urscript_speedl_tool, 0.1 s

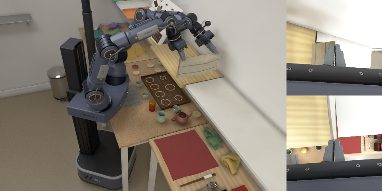R 233 636 1051, 45 89 0, 34 -17 -93, 2. L 422 641 1132, 68 61 -41, 24 -71 -66, 2. Base. Camera 1993, 2 65 76, 100 -3 0

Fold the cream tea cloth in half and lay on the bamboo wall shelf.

speedl(in_tool([-0.004, -0.003, -0.006, 0.00, 0.00, 0.00]), a=5) # right
rq_move(255) # right
speedl(in_tool([-0.003, 0.000, -0.008, 0.00, 0.00, 0.00]), a=5) # left
rq_move(255) # left
set_base([0.006, 0.003, 0.00])
